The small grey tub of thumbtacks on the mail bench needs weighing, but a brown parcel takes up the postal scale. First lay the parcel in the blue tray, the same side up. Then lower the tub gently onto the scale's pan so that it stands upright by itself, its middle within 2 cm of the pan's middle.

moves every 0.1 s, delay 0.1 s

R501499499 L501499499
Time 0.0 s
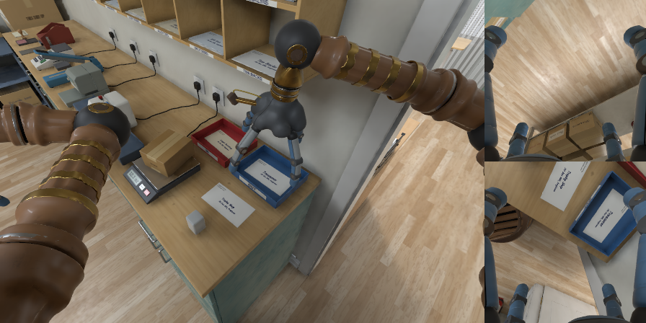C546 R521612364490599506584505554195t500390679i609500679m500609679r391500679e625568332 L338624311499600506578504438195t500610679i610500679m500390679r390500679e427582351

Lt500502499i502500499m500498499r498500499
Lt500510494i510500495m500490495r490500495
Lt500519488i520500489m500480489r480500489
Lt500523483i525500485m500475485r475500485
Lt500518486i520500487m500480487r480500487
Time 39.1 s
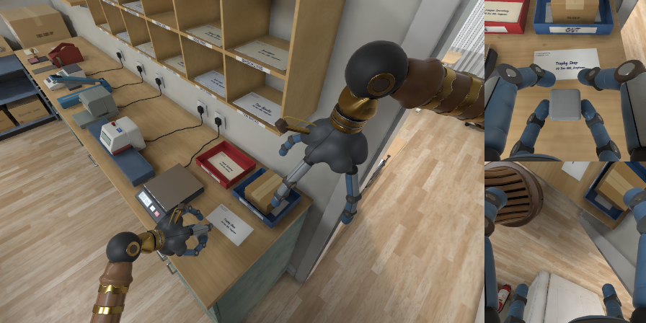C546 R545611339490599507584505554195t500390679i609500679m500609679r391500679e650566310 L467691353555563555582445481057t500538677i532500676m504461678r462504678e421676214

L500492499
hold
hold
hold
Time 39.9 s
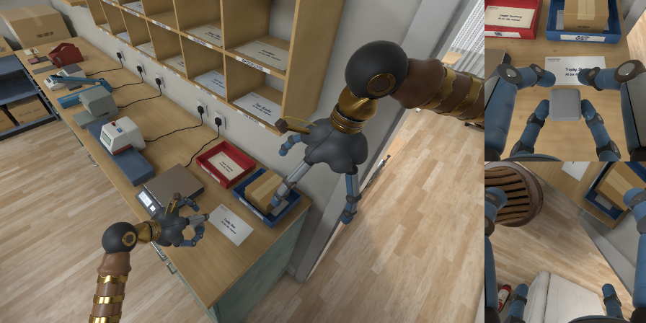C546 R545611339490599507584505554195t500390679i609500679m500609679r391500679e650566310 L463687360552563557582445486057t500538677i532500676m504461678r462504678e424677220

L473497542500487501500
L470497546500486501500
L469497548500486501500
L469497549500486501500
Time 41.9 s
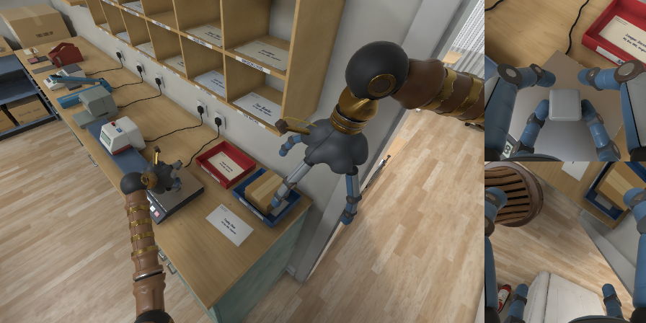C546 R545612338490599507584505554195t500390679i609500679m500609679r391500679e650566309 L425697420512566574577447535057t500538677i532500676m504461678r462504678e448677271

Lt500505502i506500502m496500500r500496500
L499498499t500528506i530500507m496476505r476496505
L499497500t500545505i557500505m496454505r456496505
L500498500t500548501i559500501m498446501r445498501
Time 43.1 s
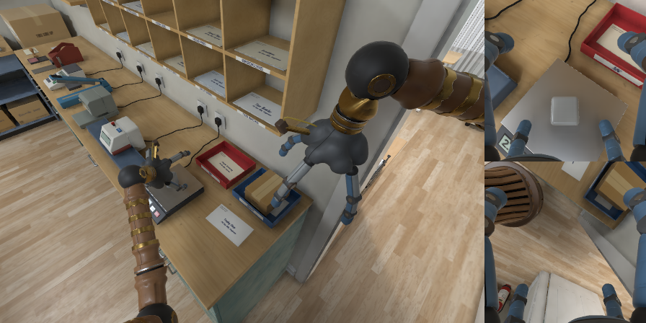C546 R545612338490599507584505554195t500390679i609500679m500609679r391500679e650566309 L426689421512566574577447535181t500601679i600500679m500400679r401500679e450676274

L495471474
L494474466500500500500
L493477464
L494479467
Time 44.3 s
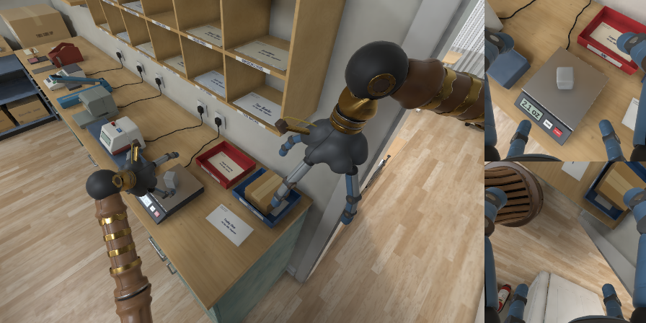C546 R545612338490599507584505554195t500390679i609500679m500609679r391500679e650566309 L422669397511566574577447535181t500600679i600500679m500400679r401500679e444679262

hold
hold
hold
hold
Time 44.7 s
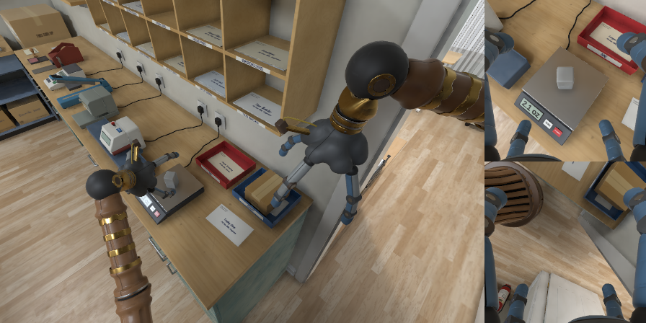C546 R545612338490599507584505554195t500390679i609500679m500609679r391500679e650566309 L422669397511566574577447535181t500600679i600500679m500400679r401500679e444679263

hold
hold
hold
hold
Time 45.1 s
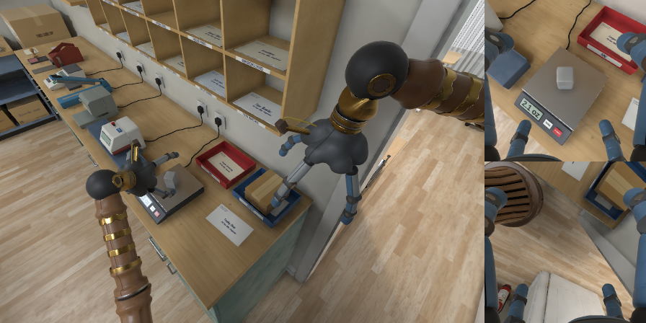C546 R545612338490599507584505554195t500390679i609500679m500609679r391500679e650566309 L422669397511566574577447535181t500600679i600500679m500400679r401500679e444679263

done
